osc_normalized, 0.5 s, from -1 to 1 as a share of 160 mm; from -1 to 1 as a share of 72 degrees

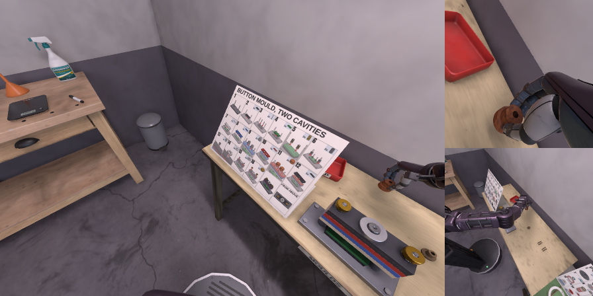R 613 -339 97, 0 -1 -100, 100 9 0, 20, tips 13 22 105, 20 55 106, 4 54 105, -9 36 47, -18 35 43. Base. Camera 125 32 556, 63 30 -72, 43 -90 0

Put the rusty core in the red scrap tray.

[0.000, 0.000, 0.000, 0.000, 0.000, 0.000, 0.86, 0.000, 0.000, 0.000, 0.000, 0.000, 0.000, 0.000, 0.000, 0.000, 0.000, 0.000, 0.000, 0.000, 0.000, 0.000, 0.000, 0.000, 0.008]
